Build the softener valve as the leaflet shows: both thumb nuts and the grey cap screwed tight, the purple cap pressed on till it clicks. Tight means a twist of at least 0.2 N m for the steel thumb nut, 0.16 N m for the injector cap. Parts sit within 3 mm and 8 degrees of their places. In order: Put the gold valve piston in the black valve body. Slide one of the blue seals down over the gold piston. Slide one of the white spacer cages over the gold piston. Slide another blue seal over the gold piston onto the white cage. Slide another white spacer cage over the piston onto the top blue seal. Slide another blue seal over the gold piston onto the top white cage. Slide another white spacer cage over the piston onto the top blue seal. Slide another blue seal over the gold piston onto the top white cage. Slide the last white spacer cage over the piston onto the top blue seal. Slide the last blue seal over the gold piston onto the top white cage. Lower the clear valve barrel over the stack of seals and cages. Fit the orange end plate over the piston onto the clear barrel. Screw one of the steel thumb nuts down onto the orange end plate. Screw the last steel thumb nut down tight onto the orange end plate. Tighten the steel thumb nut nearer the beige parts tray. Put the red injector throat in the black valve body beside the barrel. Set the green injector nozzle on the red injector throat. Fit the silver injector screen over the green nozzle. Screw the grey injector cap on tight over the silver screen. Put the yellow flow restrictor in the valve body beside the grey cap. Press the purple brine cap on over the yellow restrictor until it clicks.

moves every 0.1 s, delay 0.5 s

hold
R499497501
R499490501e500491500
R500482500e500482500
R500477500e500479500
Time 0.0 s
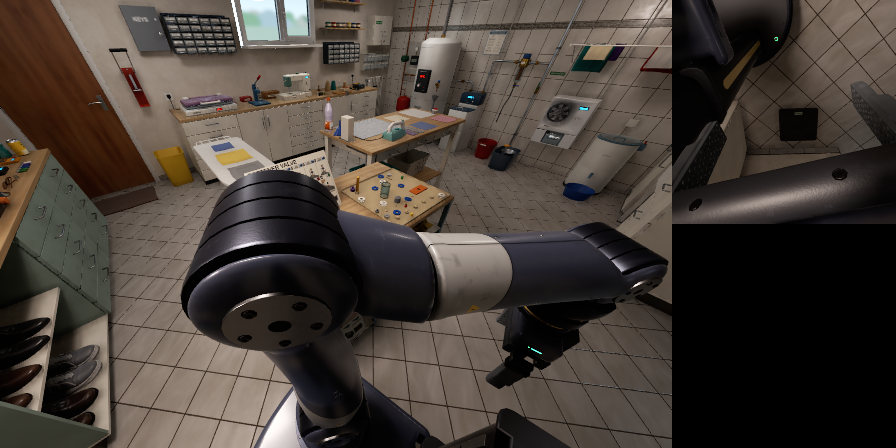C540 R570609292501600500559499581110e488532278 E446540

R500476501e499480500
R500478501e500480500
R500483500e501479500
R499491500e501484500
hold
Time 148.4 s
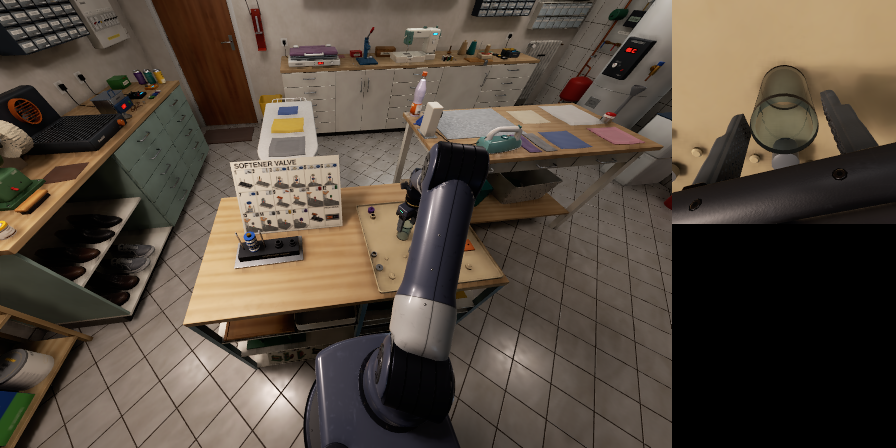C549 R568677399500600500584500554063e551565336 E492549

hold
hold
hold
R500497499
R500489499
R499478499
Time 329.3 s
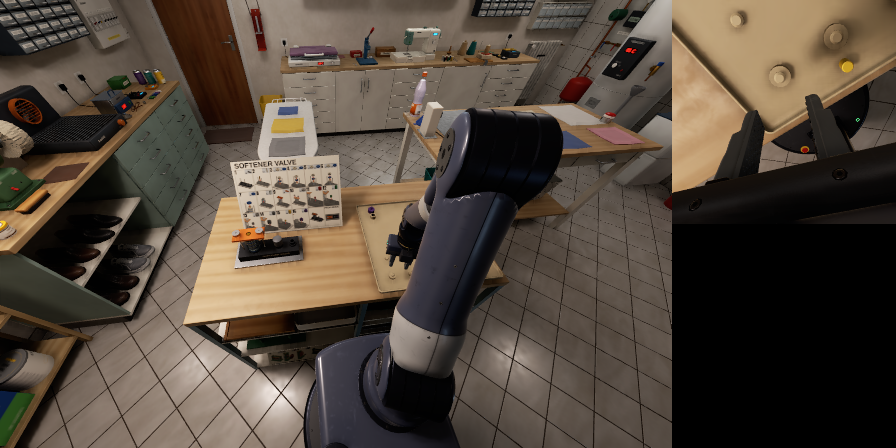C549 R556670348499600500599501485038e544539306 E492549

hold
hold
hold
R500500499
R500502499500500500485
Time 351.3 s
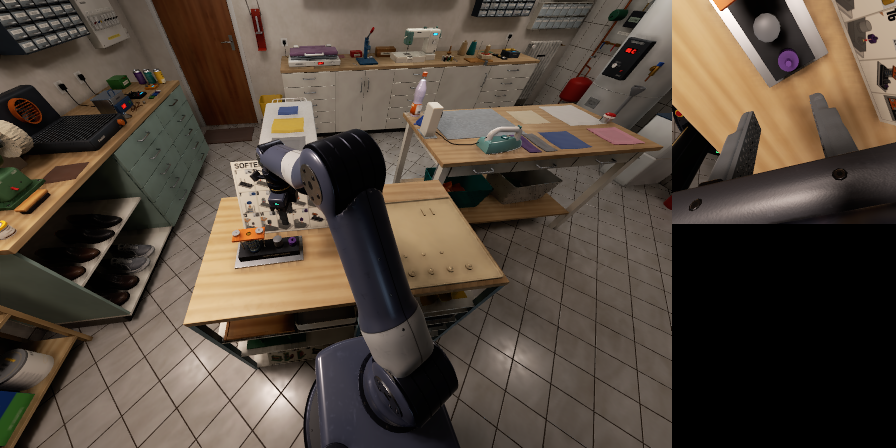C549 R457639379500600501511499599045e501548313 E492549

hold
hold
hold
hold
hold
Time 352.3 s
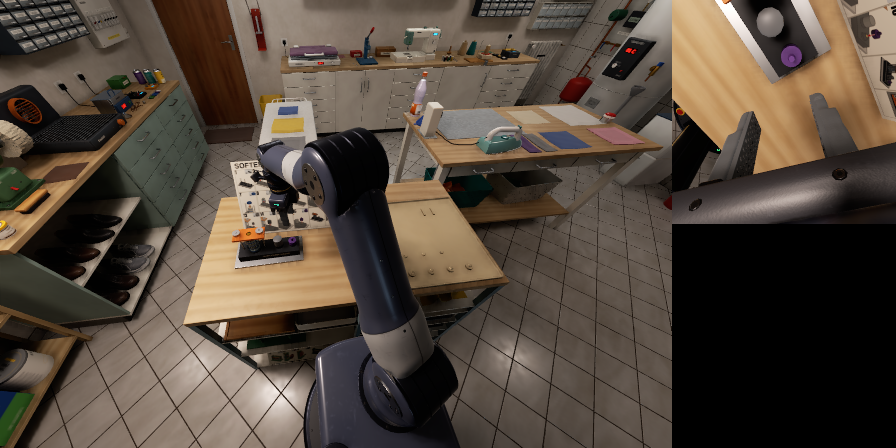C549 R458641378500600500511500599045e501548313 E492549

hold
hold
hold
hold
hold
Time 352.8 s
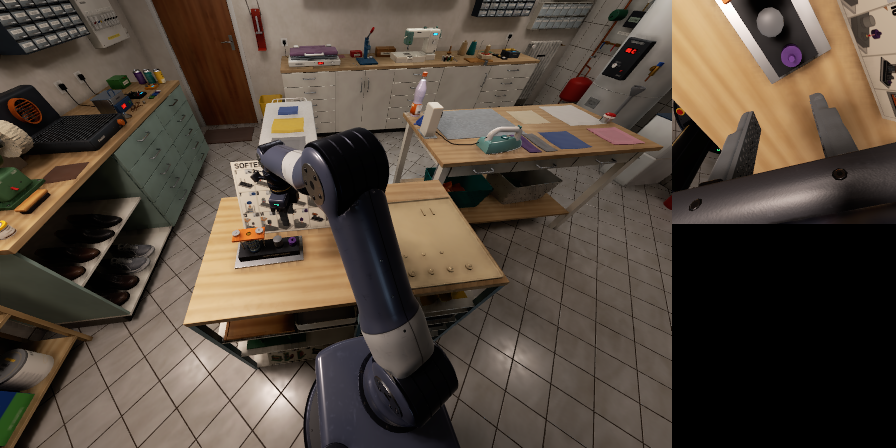C549 R458641378500600500511500599045e501548313 E492549

done
